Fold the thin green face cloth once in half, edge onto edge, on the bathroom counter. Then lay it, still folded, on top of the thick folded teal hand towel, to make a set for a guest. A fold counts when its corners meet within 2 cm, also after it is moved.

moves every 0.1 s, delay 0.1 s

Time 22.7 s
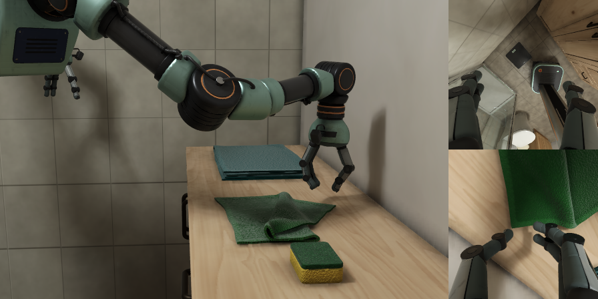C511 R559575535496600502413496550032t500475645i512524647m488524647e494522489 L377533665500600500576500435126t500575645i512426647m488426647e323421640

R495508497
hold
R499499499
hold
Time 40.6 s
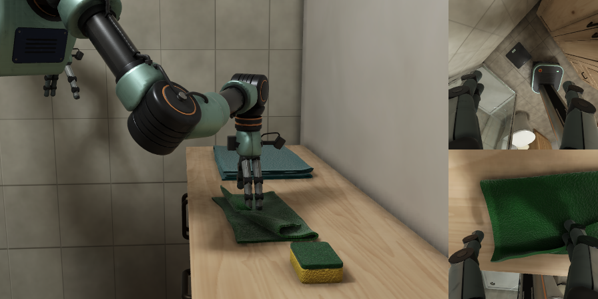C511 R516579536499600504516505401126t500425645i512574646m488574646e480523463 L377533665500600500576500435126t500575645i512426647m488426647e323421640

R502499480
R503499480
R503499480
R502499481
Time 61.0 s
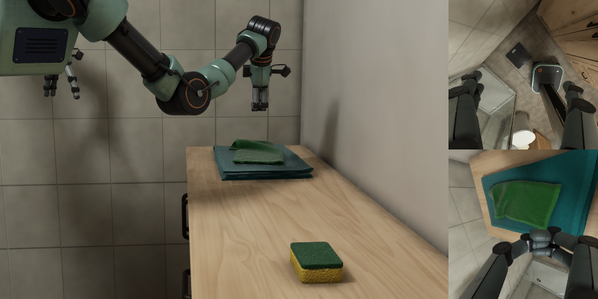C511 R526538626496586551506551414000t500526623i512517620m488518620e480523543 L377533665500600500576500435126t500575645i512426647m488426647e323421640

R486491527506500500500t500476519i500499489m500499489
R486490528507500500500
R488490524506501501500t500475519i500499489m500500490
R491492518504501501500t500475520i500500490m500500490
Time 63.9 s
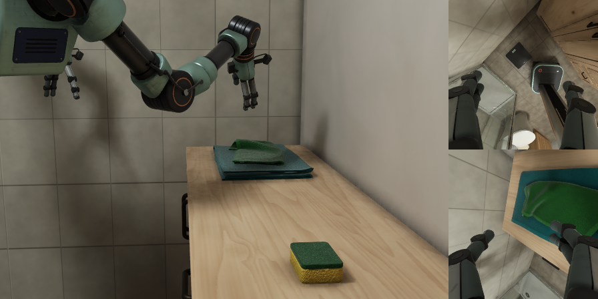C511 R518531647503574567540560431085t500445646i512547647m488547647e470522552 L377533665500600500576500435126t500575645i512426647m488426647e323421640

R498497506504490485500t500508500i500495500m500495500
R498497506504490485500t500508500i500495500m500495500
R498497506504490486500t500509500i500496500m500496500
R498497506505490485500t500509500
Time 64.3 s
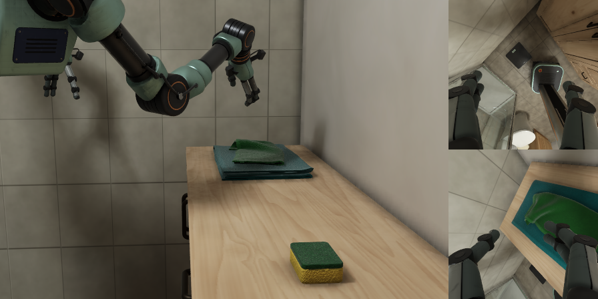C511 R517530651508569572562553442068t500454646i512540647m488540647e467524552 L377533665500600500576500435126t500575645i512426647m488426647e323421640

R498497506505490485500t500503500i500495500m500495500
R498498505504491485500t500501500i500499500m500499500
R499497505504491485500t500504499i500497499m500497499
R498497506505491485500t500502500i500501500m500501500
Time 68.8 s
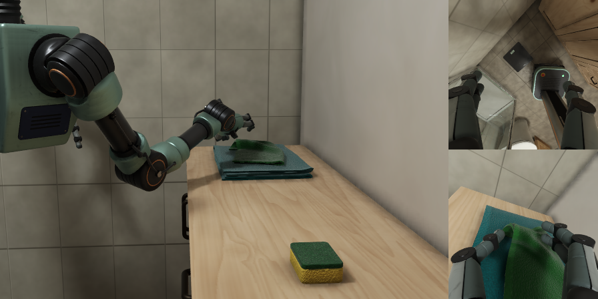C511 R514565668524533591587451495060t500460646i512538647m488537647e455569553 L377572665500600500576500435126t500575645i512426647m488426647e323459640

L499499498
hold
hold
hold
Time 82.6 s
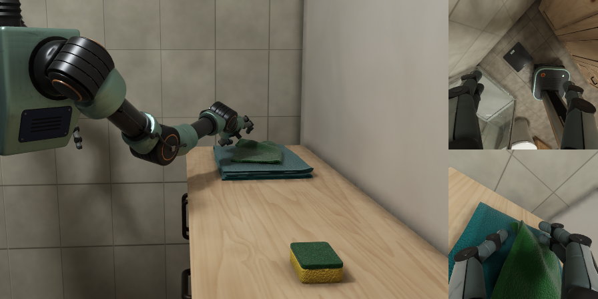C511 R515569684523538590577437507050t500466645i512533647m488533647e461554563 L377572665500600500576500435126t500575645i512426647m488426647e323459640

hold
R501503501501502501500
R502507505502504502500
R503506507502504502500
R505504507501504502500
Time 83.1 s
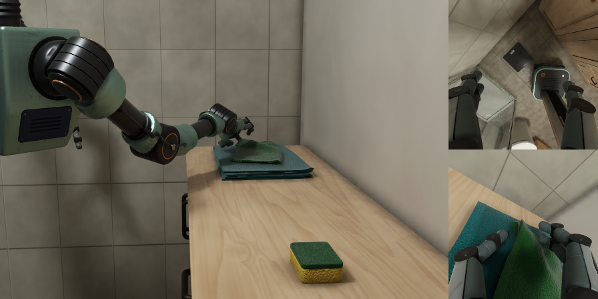C511 R516572686525537590579438503050t500466645i512533647m488533647e462552565 L377572665500600500576500435126t500575645i512426647m488426647e323459640

R506502505500503501500
R507502504500503501500
R507500503500503501500
R507499502
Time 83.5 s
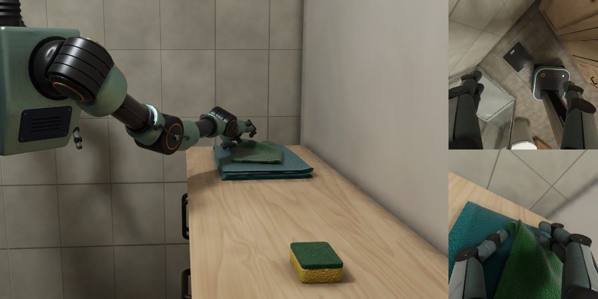C511 R519573689529537588580440499050t500466645i512533647m488533647e464546567 L377572665500600500576500435126t500575645i512426647m488426647e323459640

R507498501501503500500
R507498499501503500500
R505498499500501497500
R505497499500500493500
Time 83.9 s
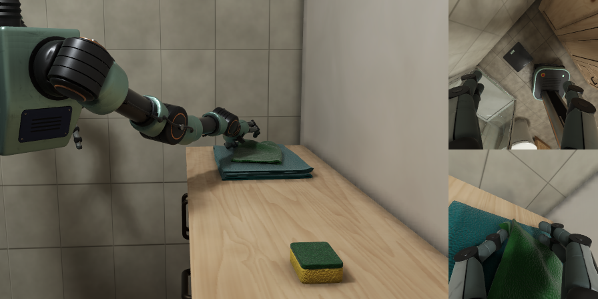C511 R522573690532536588580440496050t500466645i512533647m488533647e467541569 L377572665500600500576500435126t500575645i512426647m488426647e323459640

R504496499499499490500
R503494499499498489500
R501493498499498491500
R500495497499498494500
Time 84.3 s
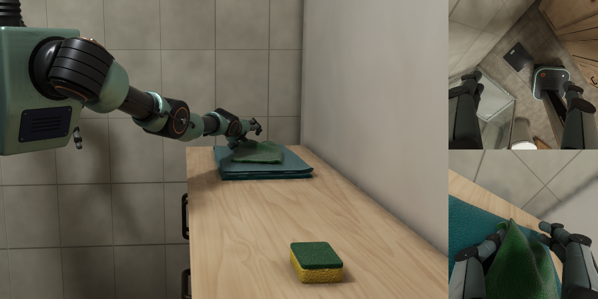C511 R524572691535532588570429498050t500466646i512533647m488533647e467540569 L377572665500600500576500435126t500575645i512426647m488426647e323459640

hold
R500497497500500499500
R499498497500500499500
hold
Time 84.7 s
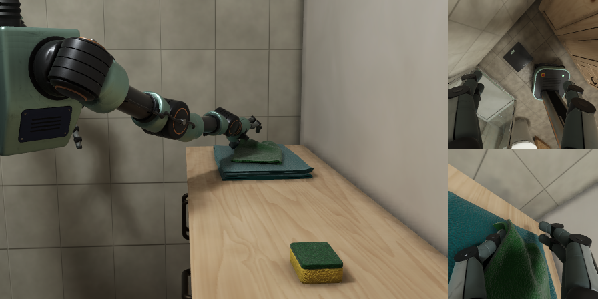C511 R524571691535532588567426500050t500466646i512533647m488533647e467541569 L377572665500600500576500435126t500575645i512426647m488426647e323459640

hold
hold
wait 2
R499498496
hold
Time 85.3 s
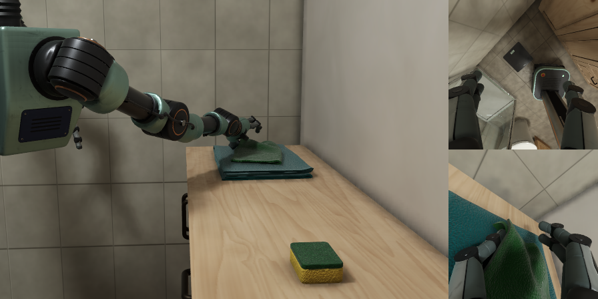C511 R524571691535532588567426500050t500466646i512533647m488533647e467541569 L377572665500600500576500435126t500575645i512426647m488426647e323459640

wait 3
Rt500504500i500496500m500496500
Rt500505500i500495500m500495500
Rt500505500i500495500m500495500
Rt500505500i500495500m500495500
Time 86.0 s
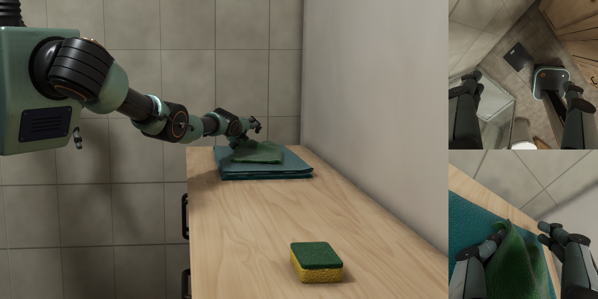C511 R524571691535532588567426500043t500469646i512529647m488530647e466542569 L377572665500600500576500435126t500575645i512426647m488426647e323459640

Rt500505500i500495500m500495500
Rt500505500i500495500m500495500
Rt500505500i500495500m500495500
Rt500505500i500495500m500495500
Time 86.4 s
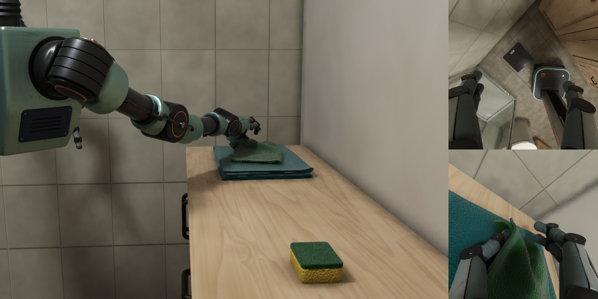C511 R524571691535532588567426500032t500475646i512524647m488524647e466542569 L377572665500600500576500435126t500575645i512426647m488426647e323459640

Rt500505500i500495500m500495500
Rt500505500i500495500m500495500
Rt500505500i500495500m500495500
Rt500505500i500495500m500495500
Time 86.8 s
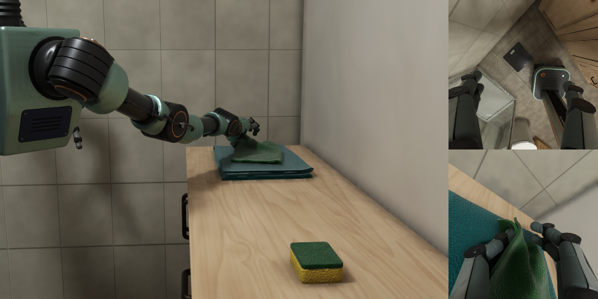C511 R524571691535532588567426500021t500481646i512518647m488519647e466542569 L377572665500600500576500435126t500575645i512426647m488426647e323459640

Rt500505500i500495500m500495500
Rt500505500i500495500m500495500
Rt500505500i500494500m500495500
Rt500505500i500494500m500495500
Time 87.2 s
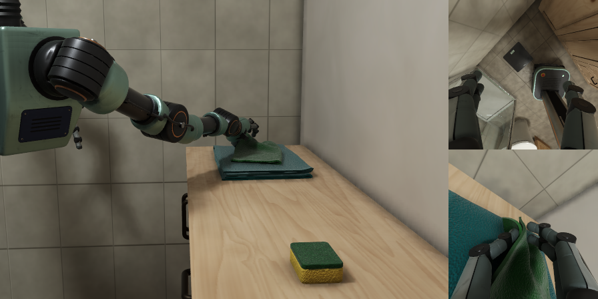C511 R524571691535532588567426500009t500486646i512513647m488513647e466542569 L377572665500600500576500435126t500575645i512426647m488426647e323459640

Rt500505500i500494500m500494500
Rt500505500i500494500m500494500
Rt500506499i500493499m500494499
Rt500502499i500492499m500493499
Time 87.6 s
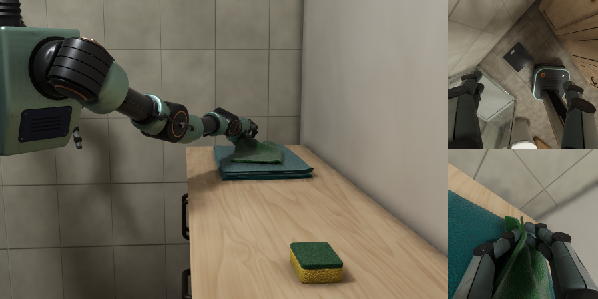C511 R524571691535532588567426500002t500489647i512508648m488509648e466542569 L377572665500600500576500435126t500575645i512426647m488426647e323459640

Ri500492499m500492499
Ri500496498
Rt500508497i500494497m500496498
Rt500513495i500492495m500494496
R499498498500500501500t500515494i500489495m500492495
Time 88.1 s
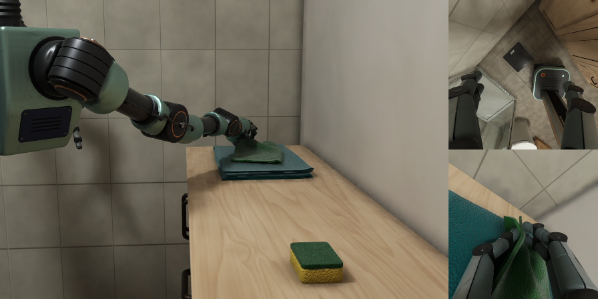C511 R524571691535532588567426500002t500487647i512506648m488506648e466542569 L377572665500600500576500435126t500575645i512426647m488426647e323459640

R499494497500499504500
R499490497499499506500
R499488496499499507500
R498487496499498508500
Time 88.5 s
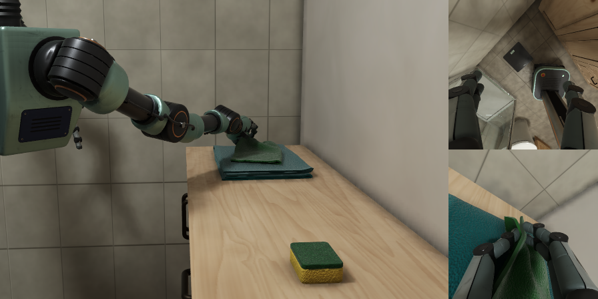C511 R524569691532535588571430501001t500488647i512506648m488506647e467542569 L377572665500600500576500435126t500575645i512426647m488426647e323459640

R497488495
R497486494500498502500
R495487493501497500500
R496485493
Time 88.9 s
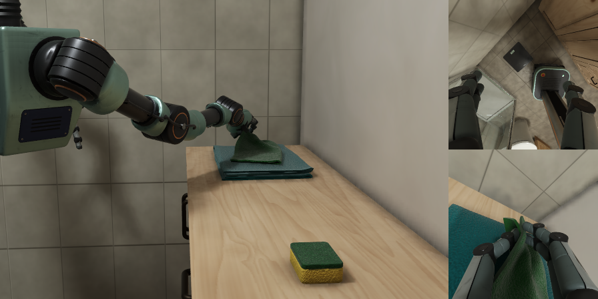C511 R523564689527537589576435504001t500488647i512506648m488506647e467544567 L377572665500600500576500435126t500575645i512426647m488426647e323459640

R495486493501498500500
R495486493501498500500
R496492494
hold
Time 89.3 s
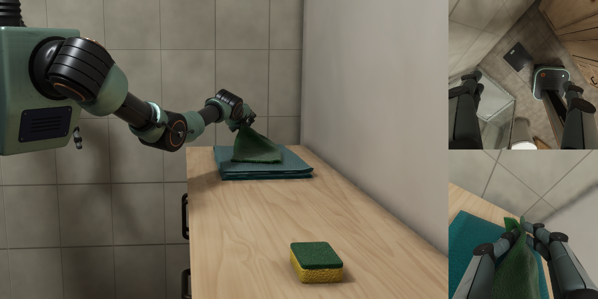C511 R521559687525536590575434505001t500488647i512506648m488506647e465548566 L377572665500600500576500435126t500575645i512426647m488426647e323459640

hold
hold
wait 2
R501499499
hold
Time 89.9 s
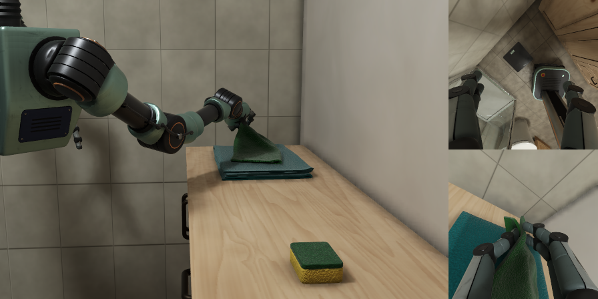C511 R520559687525536590575434505001t500488647i512506648m488506647e465548566 L377572665500600500576500435126t500575645i512426647m488426647e323459640

hold
hold
R499492499501499500500
R497486500
R494485500501498499500
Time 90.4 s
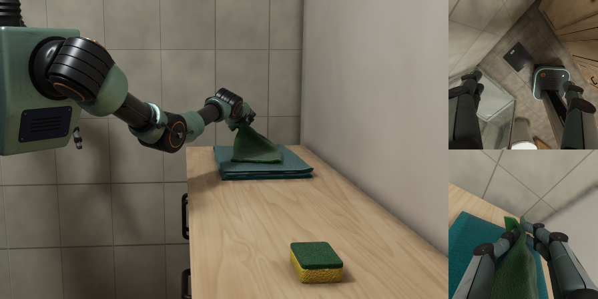C511 R521557687524535590575434506001t500488647i512506648m488506647e465547566 L377572665500600500576500435126t500575645i512426647m488426647e323459640

R491490501501498499500
R489497501
R488504500501499500500
R487508499501498500500
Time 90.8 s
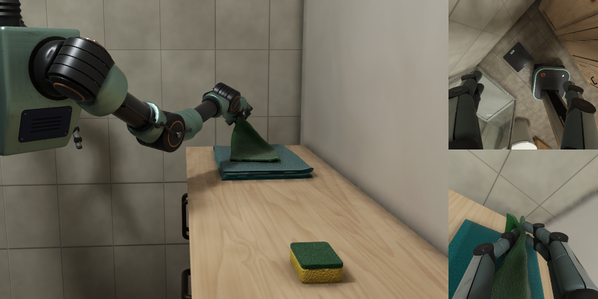C511 R516554688523534591574434506001t500488647i512506648m488506647e463548567 L377572665500600500576500435126t500575645i512426647m488426647e323459640

R488509499
R489511499501499500500
R490513498
R492513498501500500500
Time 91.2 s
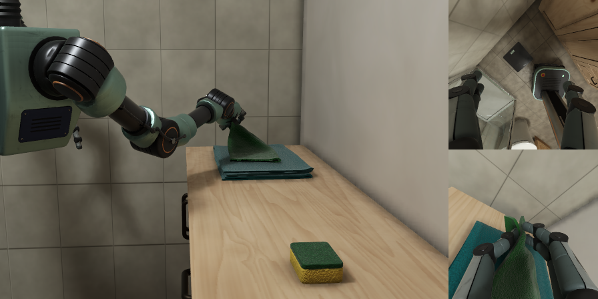C511 R512560689521533592574433507001t500488647i512506648m488506647e460552566 L377572665500600500576500435126t500575645i512426647m488426647e323459640

R493514498
R494514498
R495515498
R496514498500501500500
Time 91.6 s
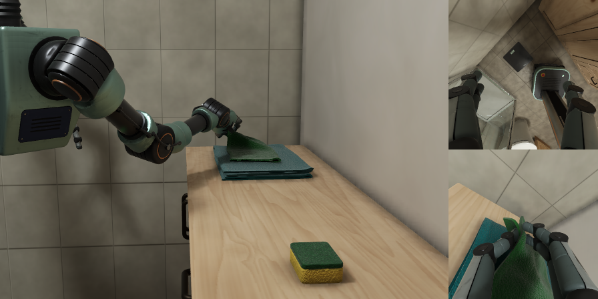C511 R509566688521533592574433507001t500488647i512506648m488506647e457555565 L377572665500600500576500435126t500575645i512426647m488426647e323459640

R497513498
R498513498500501500500
R499511498
R499506498
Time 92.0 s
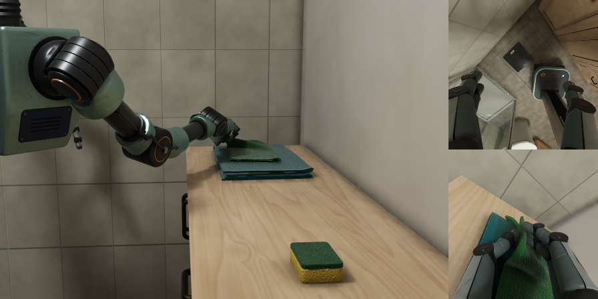C511 R508572688522533592574433506001t500488647i512506648m488506647e456556564 L377572665500600500576500435126t500575645i512426647m488426647e323459640

hold
R500499498
hold
Ri500490496
R501498498t500505497i500498498m500499498
R502497499t500491499i500513499m500513500
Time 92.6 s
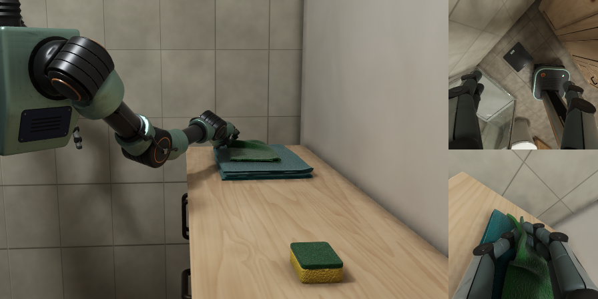C511 R507574688522533592574433506001t500488647i512507648m488507647e457556564 L377572665500600500576500435126t500575645i512426647m488426647e323459640

R502497499t500481499i500520499m500521500
R502497498t500479499i500524499m500523500
R502498498t500486500i500516500m500515500
R502497498t500495500i500508500
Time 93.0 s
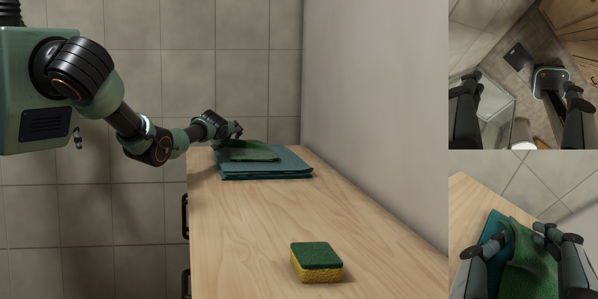C511 R508573688522533592574433506042t500469645i512528647m488528647e457555564 L377572665500600500576500435126t500575645i512426647m488426647e323459640

R502497499
R502497499
R502497498
R502497498
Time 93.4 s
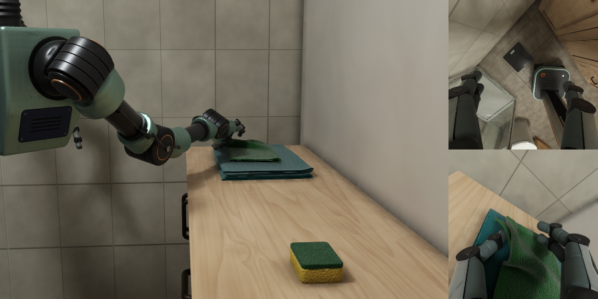C511 R509572688522533592574433506045t500468646i512530647m488530647e458555565 L377572665500600500576500435126t500575645i512426647m488426647e323459640

R499497496500499503500
R496497494500498505500
R494497493500498506500
R493497493500498506500
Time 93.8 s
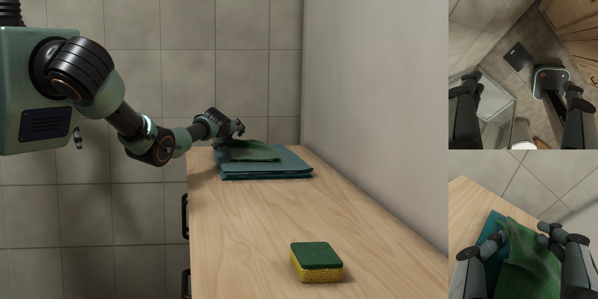C511 R508572687518534592578438508045t500468646i512530647m488530647e458556564 L377572665500600500576500435126t500575645i512426647m488426647e323459640

R491499493500498505500
R490500494500498505500
R489499494500499506500
R488498494500499506500
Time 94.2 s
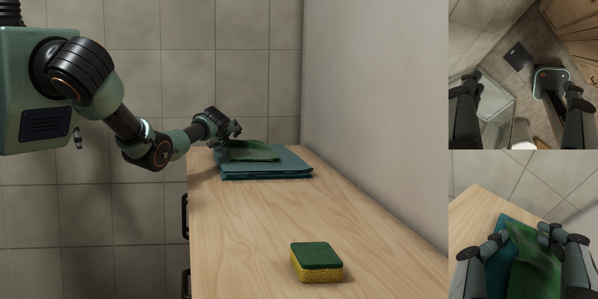C511 R504572685513536592583445510045t500468646i512530647m488530647e456559562 L377572665500600500576500435126t500575645i512426647m488426647e323459640

R490494495499498506500
R493491495499498505500
R497492496
R499497498500500501500
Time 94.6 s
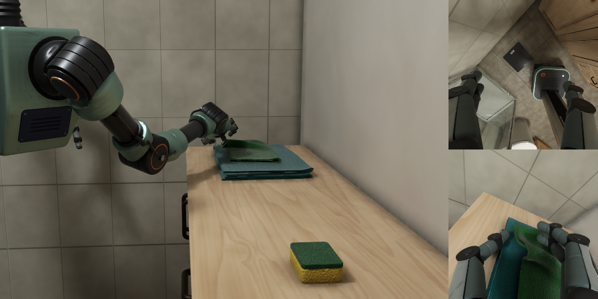C511 R501569683509538592586450512045t500468646i512530647m488530647e455560562 L377572665500600500576500435126t500575645i512426647m488426647e323459640

hold
hold
R500498498
R500494498e502493500 L500494499e503494501
R500486498e502485500 L500486498e503486501
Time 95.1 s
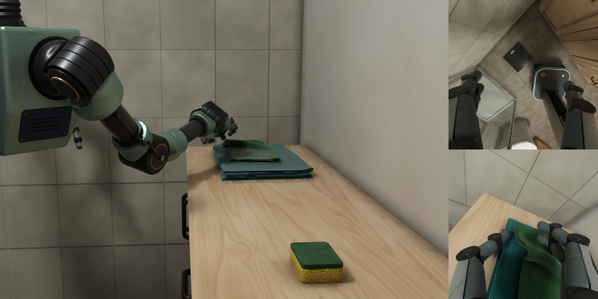C511 R501569684509538592586451512045t500468646i512530647m488530647e455559562 L377572665500600500576500435126t500575645i512426647m488426647e323459640

R500478498e502478501 L499478498e502480500
R500473498e502476501 L499473498e501477499
R500471498e502475502 L500471499e500475498
R500475498e502476501 L500475499e502477499
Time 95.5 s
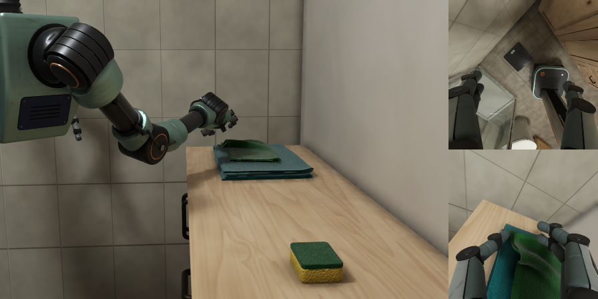C511 R501559684509538592586451512045t500468646i512530647m488530647e455549562 L377562665500600500576500435126t500575645i512426647m488426647e322449639

R500480498e502478501 L500480499e504479501
R500485499e502479500 L500485499e506481503
R500492499e502487500 L500492498e505489503
R500498498
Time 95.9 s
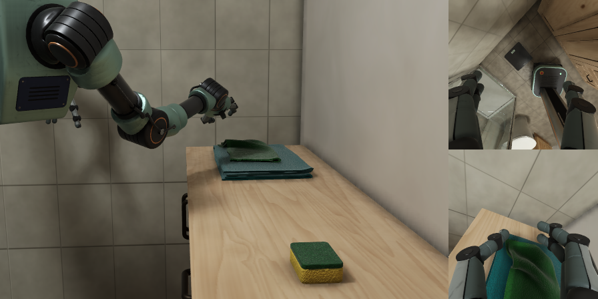C511 R501552684509538592586451512045t500468646i512530647m488530647e455542562 L377554665500600500576500435126t500575645i512426647m488426647e323442640

hold
hold
hold
R501498496500501503500t500505500i500495500m500495500
